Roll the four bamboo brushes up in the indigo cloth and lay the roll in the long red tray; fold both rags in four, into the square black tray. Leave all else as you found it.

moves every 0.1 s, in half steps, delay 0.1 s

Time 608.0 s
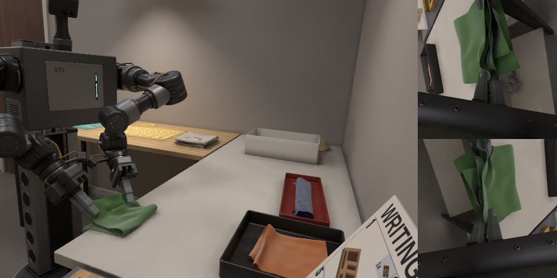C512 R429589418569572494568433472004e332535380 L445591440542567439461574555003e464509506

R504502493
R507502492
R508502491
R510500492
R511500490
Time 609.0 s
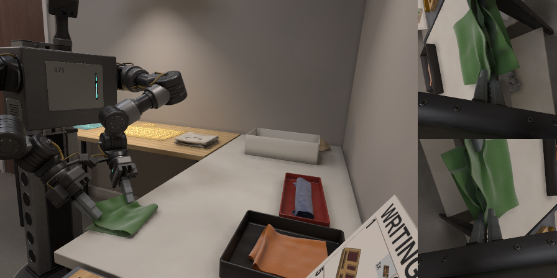C512 R432589415569572494568432472004e333535380 L445591440542567439461574555003e464509506

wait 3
R504502498
hold
hold
R501502498
hold
hold
R499502497
R498502496
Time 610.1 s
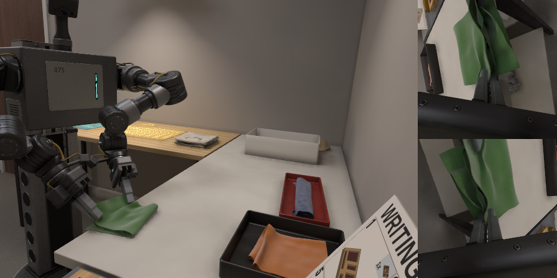C512 R433589415569572494568432472004e333535380 L445591440542567439461574555003e464509506

R499502495
R497502493
R497502493
R496502495
R495502492
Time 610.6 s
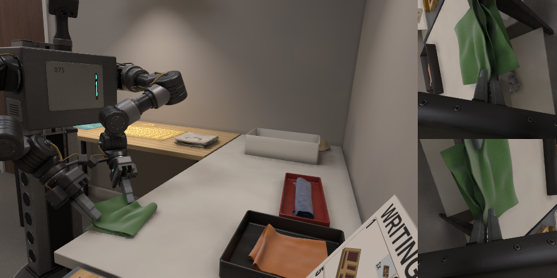C512 R432589414569572494568432472004e332535380 L445591440542567439461574555003e464509506

R496502491
R496502491
R496502491
hold
hold
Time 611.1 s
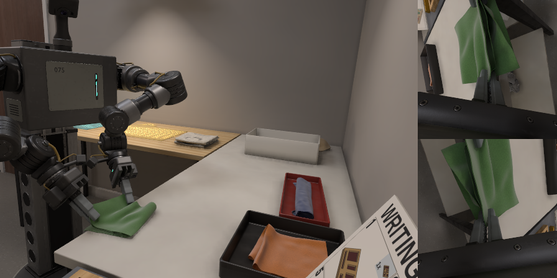C512 R431590413569572495568432472004e331535380 L445591440542567439461574554003e464509506

L502514504
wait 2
R499506497499504506500
R500508500497506510500
R503508502494506513500
R503508502494506513500
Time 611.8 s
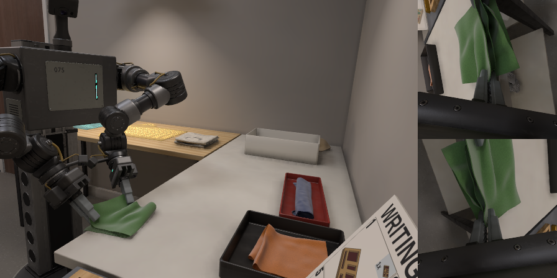C512 R431591414565575492571436471004e336534380 L445591440542567438461575554003e465510506

R507508497496508511500
R508510495497506510500
R510510495497504510500
R510510495497504510500
R510510495498504508500
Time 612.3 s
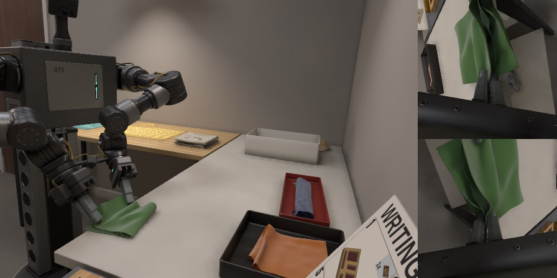C512 R433591414559579486574440470004e346532381 L445591440542567438461575554003e465510506

R510510495500502507500
R510510495500502507500
R510510495500502507500
R510510495500502507500
R510510495502500508500
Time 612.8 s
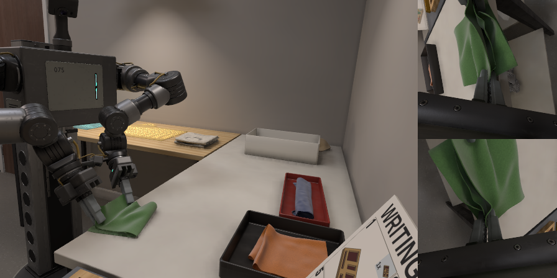C512 R435591413555582484576443469004e351530382 L445591440542566438461575554003e465510506

R510510495502500508500
R508510495
R508510495501502505500
R508510495500502507500
R508510495500500507500
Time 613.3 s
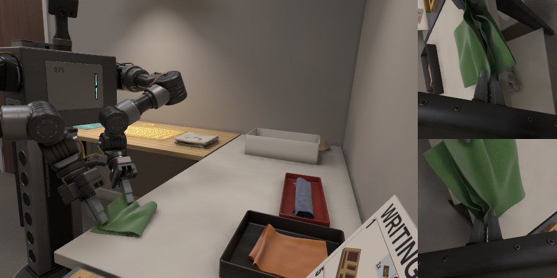C512 R436591412551584485578446468004e355529382 L445591440542567438461575554003e465510506

R506510494501500505500
R506510494
R506510494502502504500
hold
hold
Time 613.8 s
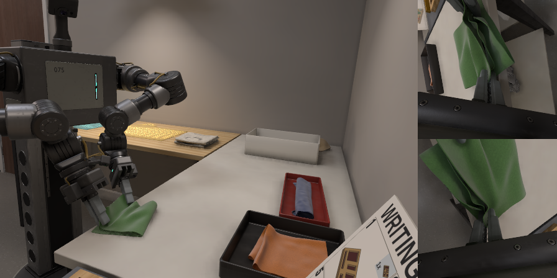C512 R437591412550586485579449467004e356528383 L445591440542567438461575554003e465510506

hold
R499510497 L502512504504500500515
R497510498 L501510503504500500505
R495510501 L501508503
R492510502 L500508504505500503503
R487510502 L501504503503500502500
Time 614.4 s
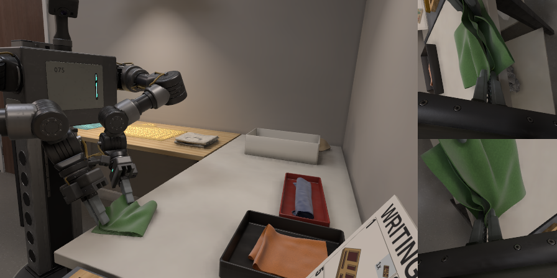C512 R437591412550585485579448467004e356528383 L445591440542567439461574555004e464509506

R486510503 L499502502503500499507
R486510503 L496500502503500499500
R489510503 L496500502503500502504
R492508502 L499498502
R492508502501500505500 L499498502502500501504
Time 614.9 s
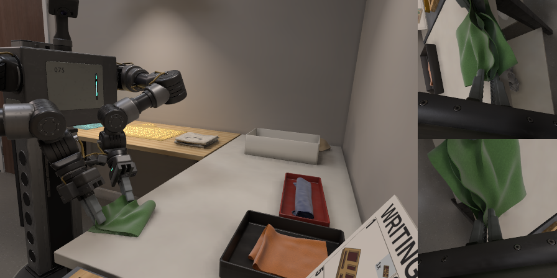C512 R434591413550585485579448467004e355528382 L445590441542568440461573555016e464509505

R493508503503500511500e519474500 L498496499
R496510502505500519500e539458505 L497496498501500498503
R499510502506502529500e559444510 L498496499
R499510502508502537500e570440516 L499498502
R498510499511502537500e563442519 L499498502
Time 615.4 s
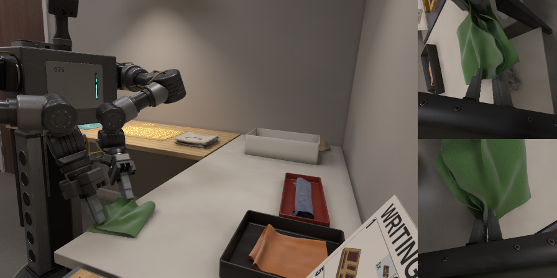C512 R434592413534593488586464465004e365517384 L444589441542568440461573556019e463508505

R498510499511502532514e553454520 L498500499499500502505
R495508501509500524507e536464514 L494500499
R491506504506500518518e526474511 L493502500500500500503
R490504505504500512500e515484507 L490504501e489498491
R487504506503500507519e505488503 L487504502500500500503e487498490
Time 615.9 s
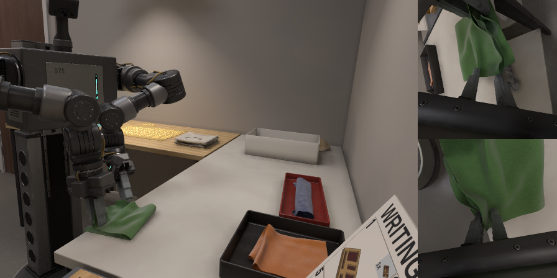C512 R432593413515599493591484462022e374508387 L443590441542568440461573556027e462508504

R486506508e497490498 L485504502
R484508507500500496511e488492493 L485510505
R484506507499500490500e478502489 L485508502
R485506505498498487511 L485508502501500498505
R488508504499498486500 L487508502
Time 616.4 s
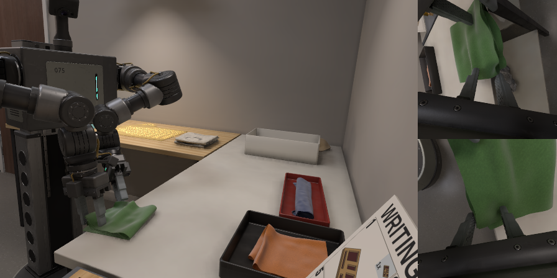C512 R429594415520598493590479463056e370507385 L439591441542568440461574555035e459509501

R491508504499498483500 L491508504500500500503
R495508504497500482500 L493506503
R499510502496500479500 L493508503
R500512500494498475500 L495508504
R499512502494496471503 L496508502500500500505
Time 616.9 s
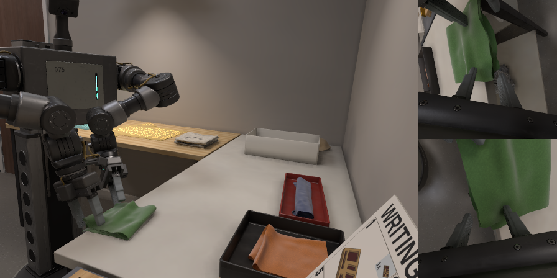C512 R428595416538592489585461465057e361512381 L437593442542568440461574555038e457512500

R499514502495496469500 L498510503
R499514502494496468504 L497510505502500501503
R499512502492496467500 L497510505
R499512502494496468500 L498508503500500500503
R497512501494496471500 L498508503
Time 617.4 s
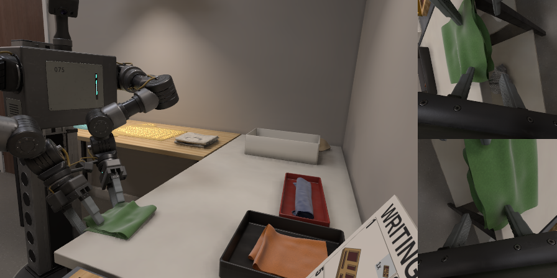C512 R428597416563576485571435471063e342526379 L436595443542568440461573556049e457514500

R497510501494496475500 L498506503500500500503
R498510499494498480500 L498506503
R499510497496498484504
R498508496496498491500
R497506498499500497500
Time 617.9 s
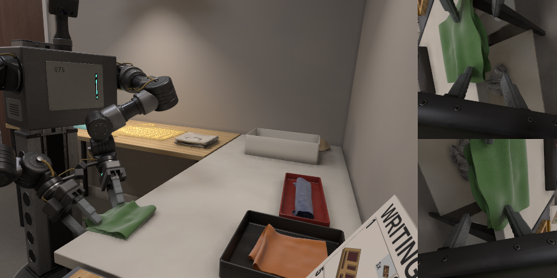C512 R428599416576563483559423476067e328537381 L435596444542568440461573556052e457515500

R498502499500500500497
hold
hold
hold
R500504500
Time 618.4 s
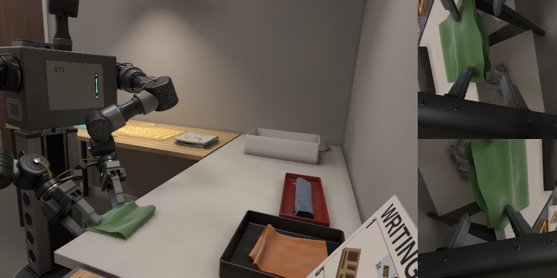C512 R428598416576563483559423476065e327538381 L435596444542568440461573556052e457514500

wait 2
R501502498500500500505e504496498 L505504496500500500510
R504498498499500497511 L508506491500500500520
R505496499499500497500 L509508489
R507494500498500496500 L508504486500500500522
R510492499499500495500 L509502485
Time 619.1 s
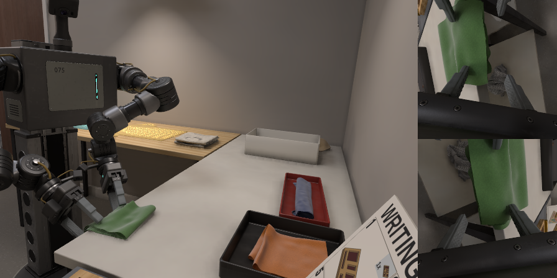C512 R429598416577561483557421477076e327538381 L437598442542568440461573556074e458515501

R513494498499500495500 L510500483e509504508
R516496496 L514500480e514502508
R519496495498500496497 L517498480500500500504e508498507
R522496495498500496500 L517498480
R519498495498500496506 L511496481
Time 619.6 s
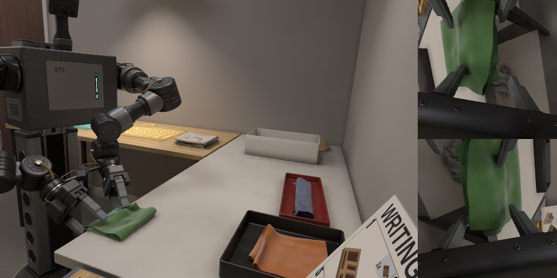C512 R433597415580558482554419478073e329540382 L441597437542568440461573556078e460515502

R514496497499500497500 L508496486
R508496498499500497492 L505498491500502500494
R503494499 L501498498
R497494501500500500493 L498494503500500500487
R493490503 L493490508
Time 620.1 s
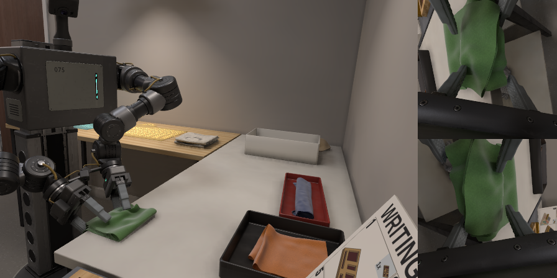C512 R435595414581556482553418479057e330540382 L442597435542568440461573556065e460514502

R491490504500500500493 L491490511500500500493
R490492505 L490490513
R491492504500500500492 L493492512500500500492
R492492502 L492492509
R493492503500500500493 L495492509500500500492
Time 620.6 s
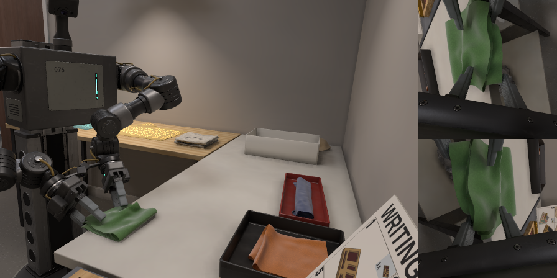C512 R432593415581556482553418479042e328539381 L440594438542568440461573556050e460513502

R493494503 L495490509
R493494503500500500493 L497490510500500500492
R493494503 L498492508
R495494501500500500492 L497494505500500500491
L498496503
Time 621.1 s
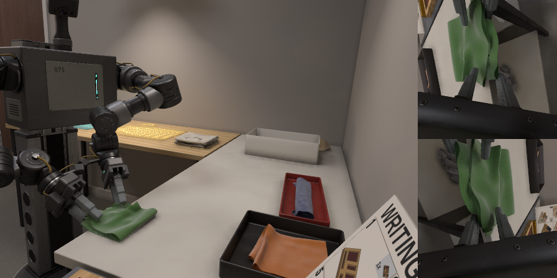C512 R431592415581556482553418479020e327538381 L439592440542568440461573556025e460512502

R497498501 L498498503
hold
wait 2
R500500500500500500492 L499500502500500500491
hold
R499500502 L499498502
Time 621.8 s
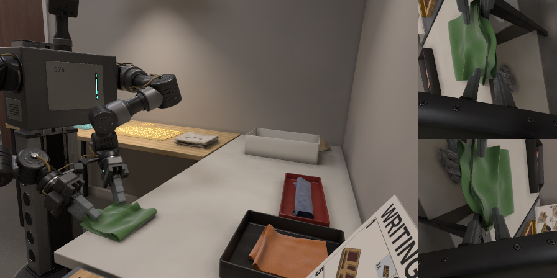C512 R430591416581556482553418479013e326538381 L438592440542568440461573556019e460512502

hold
R499500502500500500496 L499500502500500500493
R497502501 L498502503
R497504501500500500495 L499504506500500500495
R497504501 L499504506
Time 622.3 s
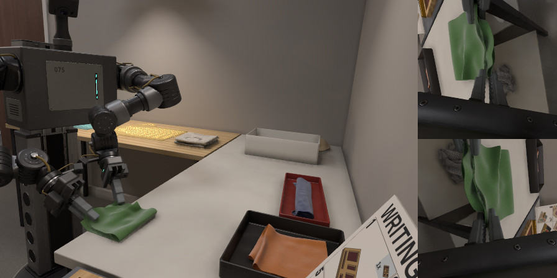C512 R430592416581556482553418479006e326538381 L438592441542568440461573556003e460512502

R497506501 L498504503
hold
hold
L502500501500498500490
hold
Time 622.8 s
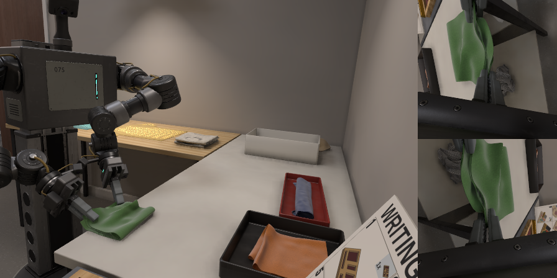C512 R430592416581556482552417479005e325539382 L438592441542568440461573556002e459513502

L500500500500500500500
hold
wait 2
L499500502498500499514
L497498505498498499522
L493498508498498499500e484492488
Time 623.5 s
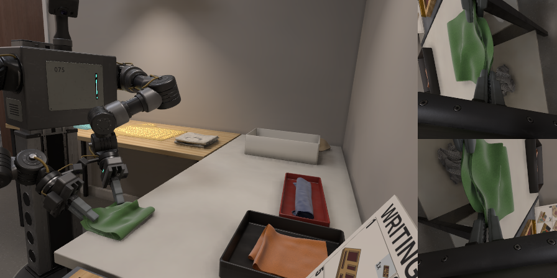C512 R430592416581556482552417479005e325539382 L437592442542568439461574555010e459513501

L493496508498498499524e482482484
L492496509498496499500e477480479
L494496510498496499520e475484483
L492494509e477484484
Re505496499 L493494508499496497520e475484480
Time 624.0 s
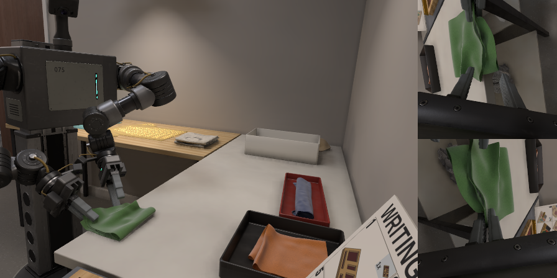C512 R430592416581556482552417479005e325539381 L436591444544566439461575553058e453509497

L494496506e474484482
L498496503498496499511e478482487
L502500501498496499500e487494490
R499504502 L506500494498496499507
L513504487498496499500
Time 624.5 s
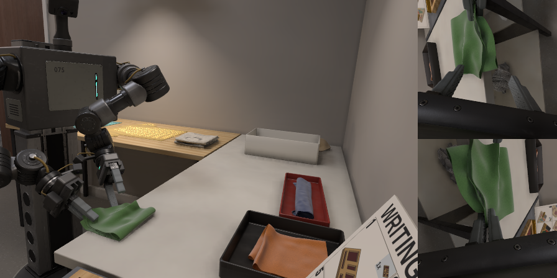C512 R430592416581556482552417479005e326539381 L435590445547565440460576551088e449506494

L518504483498494499507
L520506482499494497500
L520506482498496499508
L519506484498498499500
L517506484498498499490
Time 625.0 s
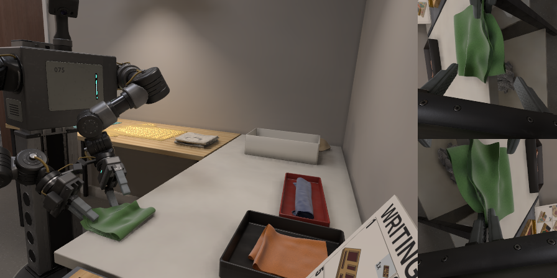C512 R430592416581556482552417479005e326539381 L440592440550563441459577548104e450508495

L511510486
L509512489500500500483e510520511
L507516492e516526512
L507518492500500500490e514524508
L504514493e512522507
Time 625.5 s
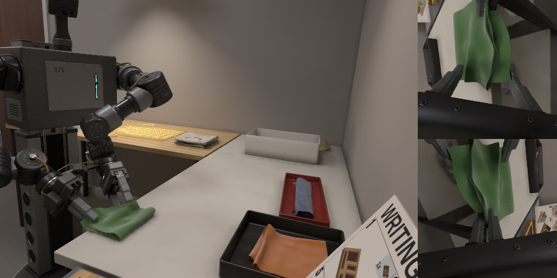C512 R430592416581556482552417479005e326538381 L442595437551563441459578547078e452513497

L502510497500500500492e511522509
hold
L497500501500502500491
L495494504
L492494505500500500492
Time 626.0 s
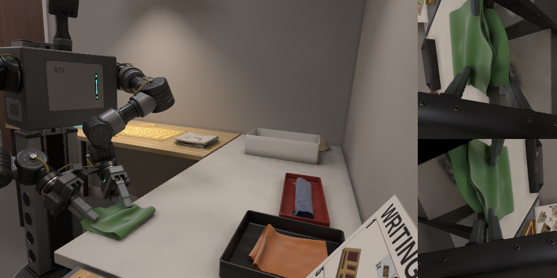C512 R430592416581556482552417479005e326539381 L442596437551563441459578548057e454515498

L492494505
L491492506500500500492
L492492505
L492494505500500500492
L492496505
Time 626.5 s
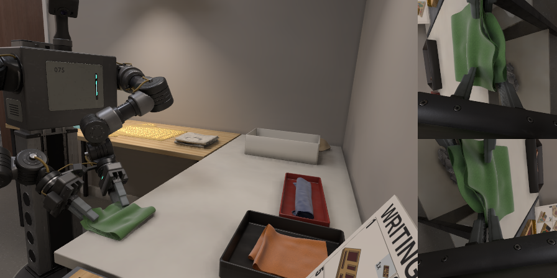C512 R430592416581556482552417479005e326539381 L440594438551563441459578548035e452515497

L492496505500500500491
L495494504
L497496505500498500493
L496498507e491492492
L494498506500500500493e489486491
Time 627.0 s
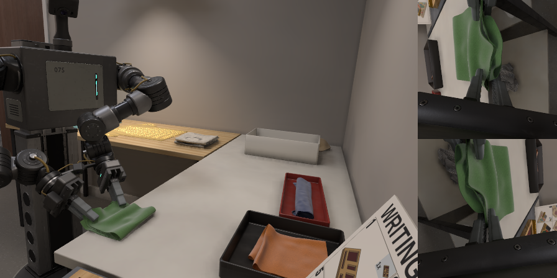C512 R430592416581556482552417479005e326538381 L439593439551563441459578547017e451515496

L495496504e494490494
L498498503500500500497e498494496
L499500502e499498497
L500502500500500500504
hold
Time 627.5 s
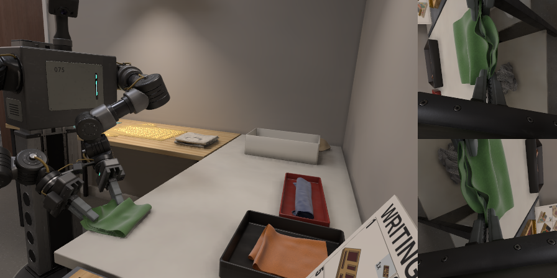C512 R430592416581556482552417479005e326539381 L438593440551563441459578547005e450513495

L502500501500500500497
L502500501500500500497
L500498500500500500497
L500498500500500500503
hold
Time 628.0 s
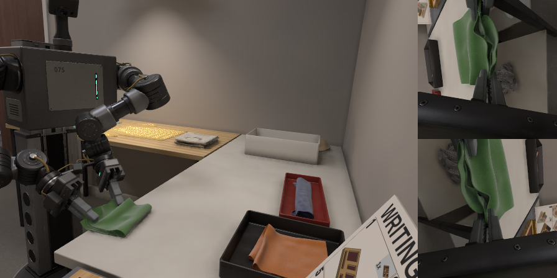C512 R430592416581556482552417479005e326538381 L438593440551563441459578547005e450513495

L500500500
L500500500500500500495
hold
hold
hold
hold
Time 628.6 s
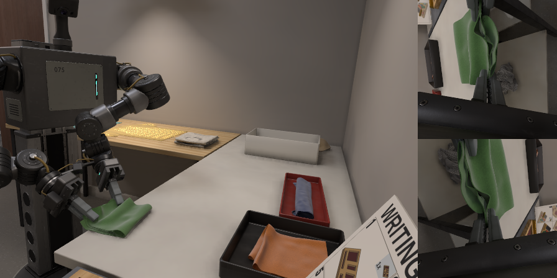C512 R430592416581556482552417479005e326538381 L438593440551562441459578547004e450513495

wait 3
R503496499 L501492498502498501500e499484495
R504486500501500503500 L503482499e495470492
R505474499502500504500 L505474499502498501500e494456491
R508468498501500505500 L505468499e490450494
R508466498 L507466500502498501500e489442496
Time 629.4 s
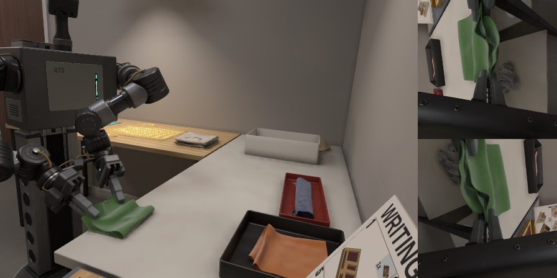C512 R431586416580558482554419478005e329533379 L439587440551563442458577548004e448505494

R510466499502500504500 L507466500e496452500
R511466497501500505500 L511466497502498501500e506460509
R514466497501500505500 L514468497503498502500
R516466496503500507500 L516468496502498504500
R519466495503500507500 L519466495502498504500e513460513
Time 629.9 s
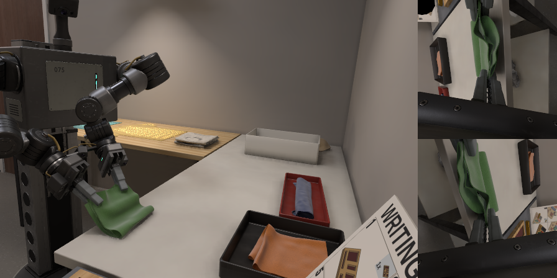C512 R434578415578561483557421477005e336521377 L442579439551566444456576548004e450495495

R521466492502500508500 L522464495502498504500e506444513
R523464493502500508500 L523464493502498504500
R524464491502502508500 L523464493502498504500
R525462489502502508500 L528462491504498505500
R527464490502500508500 L530464493502498504500
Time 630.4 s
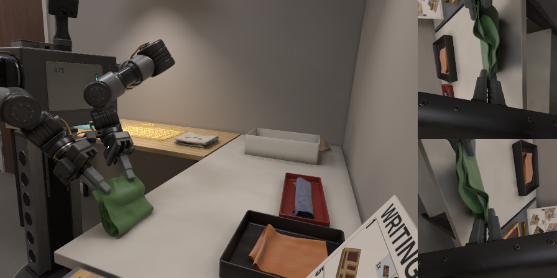C512 R440569412573566484562425475005e347508377 L448570437550569447453573550004e454484500

R527464493503500507500 L530464493502498504500
R530464493503500507500 L532464494503496502500
R532466494503500507500 L534466495503496502500
R534464497503500507500e535456512 L537466497
R538462499503500507500e534458513 L539464498501498503500
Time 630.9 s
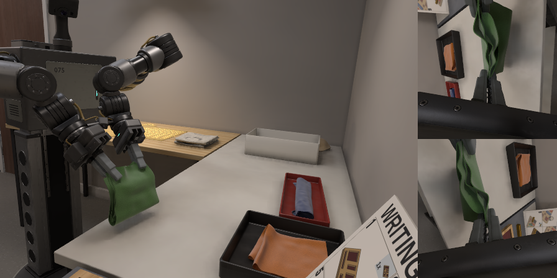C512 R448560411569571486566430473005e355498379 L456560436549571450450571550004e459478506

R539460500501500505500 L540464499502498504500
R539462500501500505500 L540464499503496502500
R542464500501500505500 L541464501503496502500e513472524
R542468500501500505500 L541466501
R542470500502500504500 L544468501503498502500
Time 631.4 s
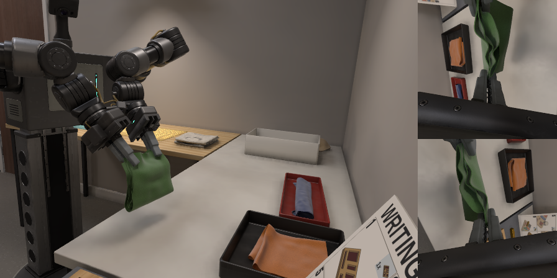C512 R459550411566574488570434472005e364490383 L467551435549573453447568551004e464471513

R542472500502500504500 L547472500502498504500
R545476499502500504500 L548478501502498504500
R549478499501500503500 L553480501501498503500
R552480499501502503500 L556480501501496503500e523506523
R554480500500502504500 L554482500501496503500
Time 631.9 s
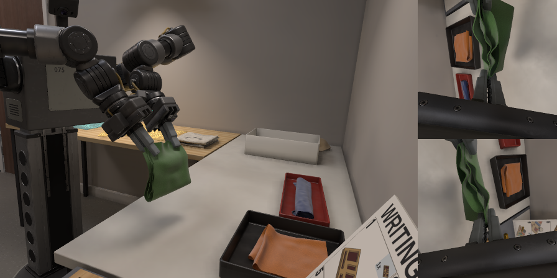C512 R472544410563577489572437470005e374486389 L480545435548575455444566551004e470470519

R547484500 L547486500502498504500
R535490500 L535490500
R519496500500500500500 L518494501
L506498501500498500500
hold
